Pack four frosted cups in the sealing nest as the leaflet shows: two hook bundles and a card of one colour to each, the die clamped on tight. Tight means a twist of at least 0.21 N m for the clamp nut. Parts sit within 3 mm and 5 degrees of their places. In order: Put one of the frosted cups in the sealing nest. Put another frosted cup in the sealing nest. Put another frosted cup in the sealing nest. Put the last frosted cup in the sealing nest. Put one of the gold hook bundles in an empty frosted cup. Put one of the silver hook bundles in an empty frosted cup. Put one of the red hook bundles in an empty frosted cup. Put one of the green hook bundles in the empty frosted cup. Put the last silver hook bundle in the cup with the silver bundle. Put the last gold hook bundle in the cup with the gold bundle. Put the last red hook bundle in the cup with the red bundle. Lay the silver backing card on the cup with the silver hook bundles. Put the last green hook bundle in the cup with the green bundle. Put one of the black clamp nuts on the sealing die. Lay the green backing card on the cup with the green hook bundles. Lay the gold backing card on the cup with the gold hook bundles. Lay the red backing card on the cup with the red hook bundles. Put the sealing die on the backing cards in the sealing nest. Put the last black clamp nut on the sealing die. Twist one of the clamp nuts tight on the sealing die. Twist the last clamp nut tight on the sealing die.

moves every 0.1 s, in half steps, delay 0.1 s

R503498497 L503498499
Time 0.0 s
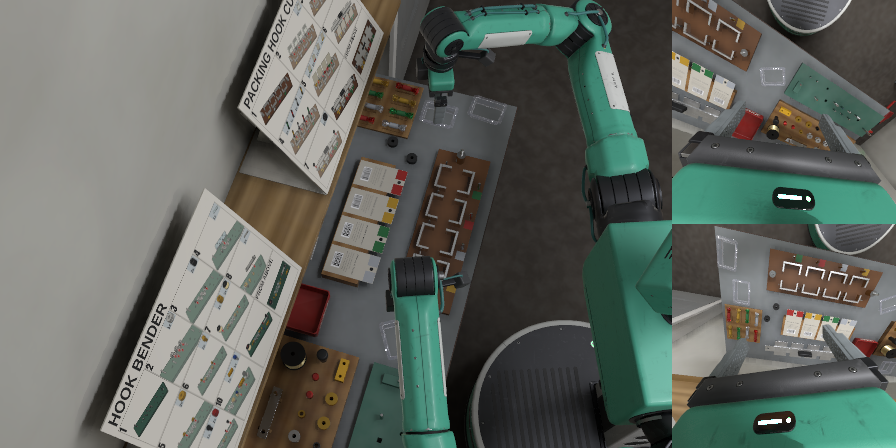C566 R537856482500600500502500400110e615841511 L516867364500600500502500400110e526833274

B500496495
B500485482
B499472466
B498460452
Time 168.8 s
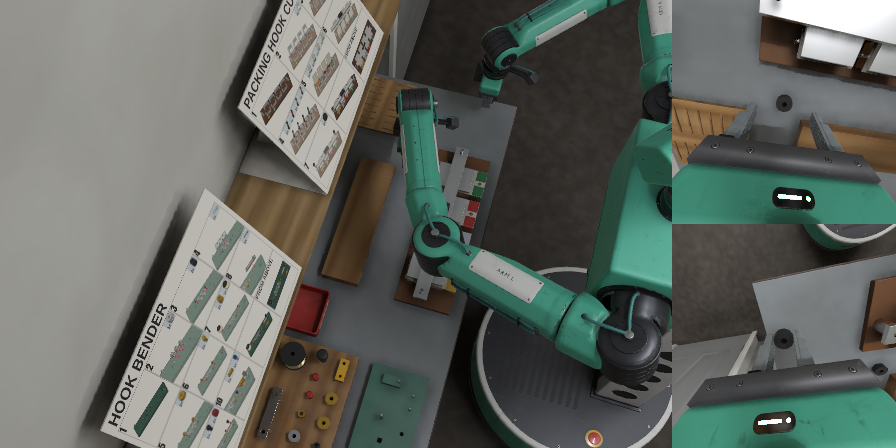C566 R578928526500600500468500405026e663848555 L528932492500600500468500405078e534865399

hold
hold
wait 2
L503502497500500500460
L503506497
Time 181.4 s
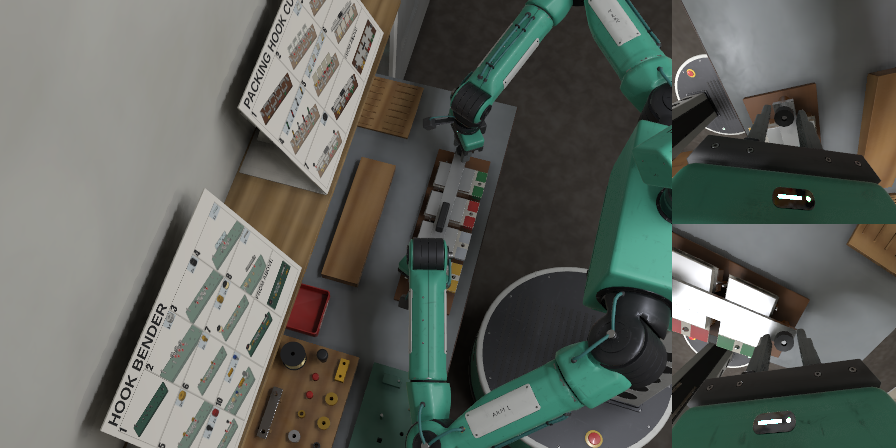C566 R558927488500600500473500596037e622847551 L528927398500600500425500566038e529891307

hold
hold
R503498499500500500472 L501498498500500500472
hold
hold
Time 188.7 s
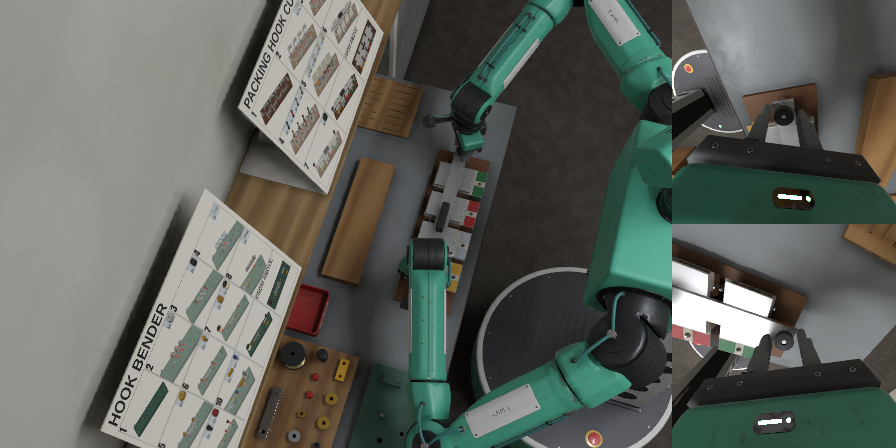C566 R559927488500600500474500597037e622847551 L528927399500600500419500559038e528890307

R501498498499496502500 L501498498500498500500
hold
hold
R503498499500502500472 L503500499500500500472
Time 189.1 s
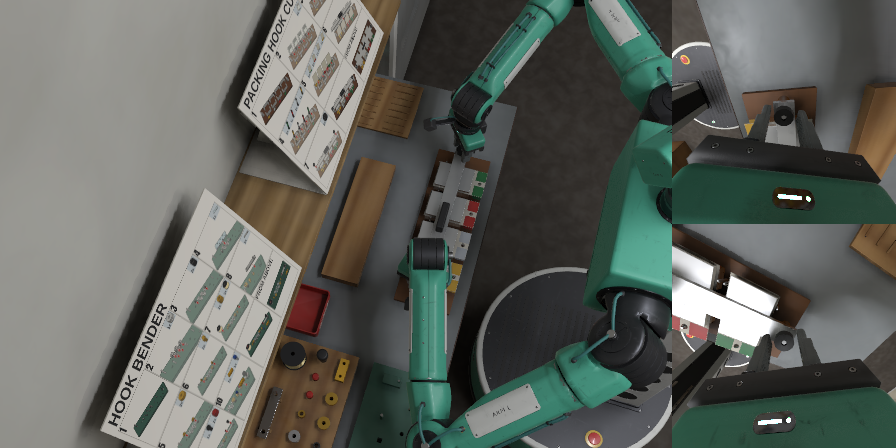C566 R559927488500600500470500595037e622847551 L528927398500600500417500556038e529891307

hold
hold
hold
R501498498500506500500 L501498498500508500500
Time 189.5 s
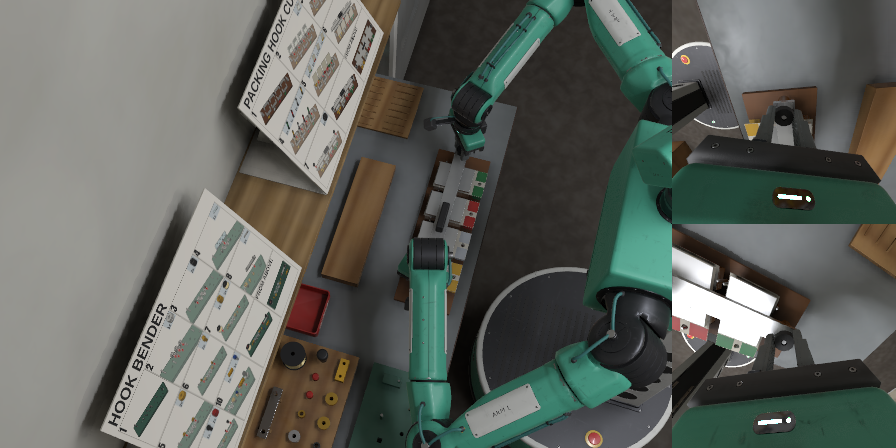C566 R559927488500600500470500596026e623847551 L528927398500600500417500556025e529891307

R501498498500544500500e496494500 L500498500500544500500
R501496498500584500500 L500498500500582500500
R501496498501600498500 L500498500500600500500
R501496498500602500500 L500498500500604500500
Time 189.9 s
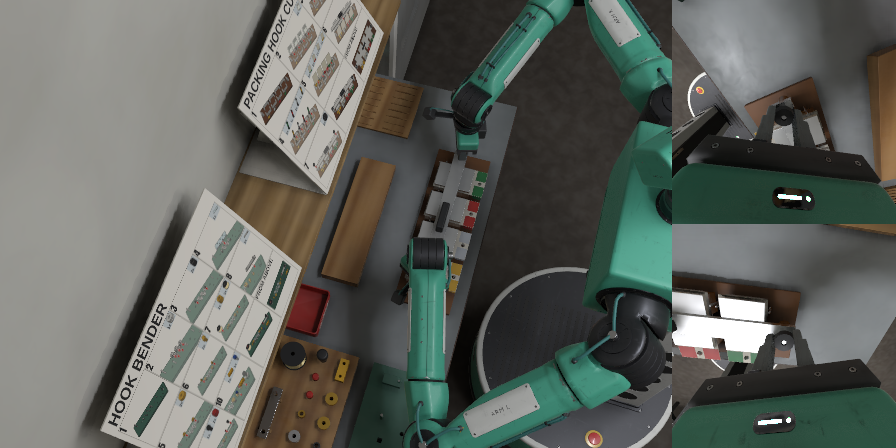C566 R559927488500600500512500599026e622847551 L528927398500600500447500585025e527889307

R501496498500604500500 L500498500500606500500
R501496498500604500500e498506499 L500498500500604500500e487468499
R501496498500604500500 L500498500500604500500
R502496496500604500500 L500498500500604500500
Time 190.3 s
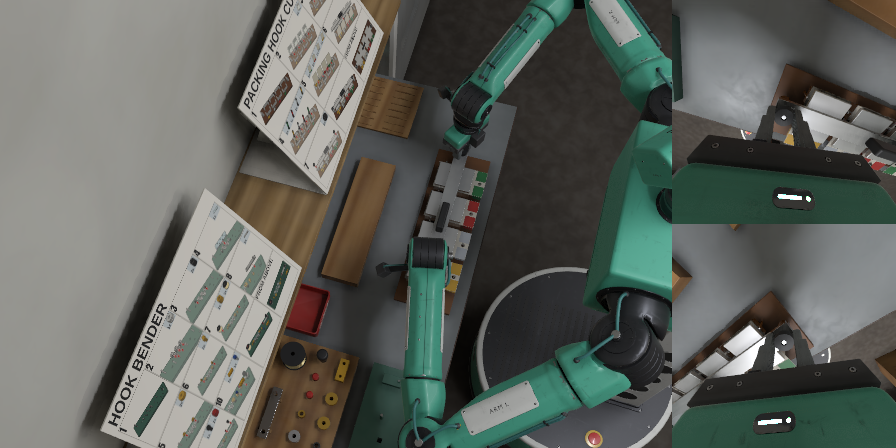C566 R559927489500600500572500569026e623849551 L528927398500600500513500599025e525883306

R500496496500602500500 L501498498500604500500
R499494497500602500500e498506499 L501498498502604501500
R499494497500604500500 L501498498500604500500
R499494497500604500500 L501498498500604500500
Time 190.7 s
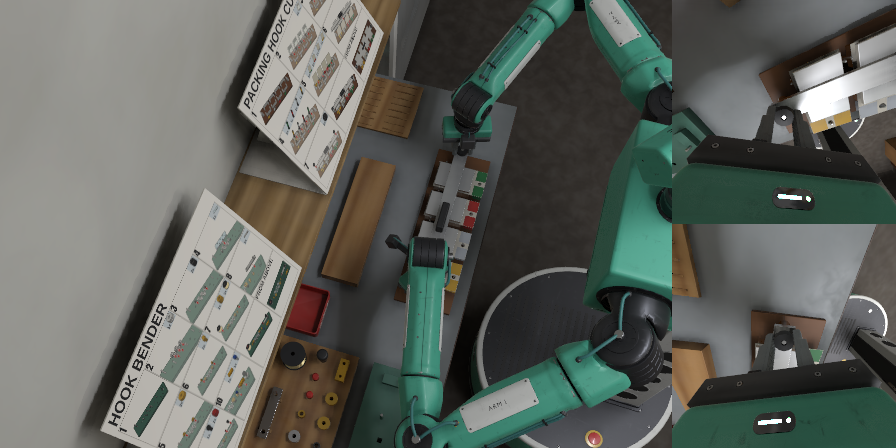C566 R559927489500600500600500498026e624852552 L528927398500600500580500561025e522877306

R499494497500604500500e500506500 L501496498500604500500
R497494497500604500500 L501496498500602500500
R497494497500604500500 L501496498501602498500
R497494497500604500500 L503496499500604500500
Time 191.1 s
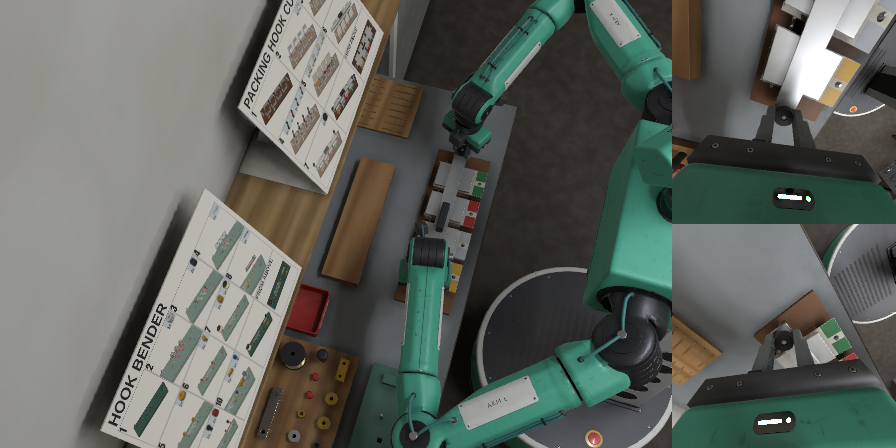C566 R559927489500600500561500421026e624853551 L528927398500600500597500477025e521872306

R496494498499604502500e500504500 L503498499500604500500
R496494498499602502500 L503498499501602498500e491474505
R496496498501604503500 L503498499500604500500
R496496498501604503500 L503498499500604500500
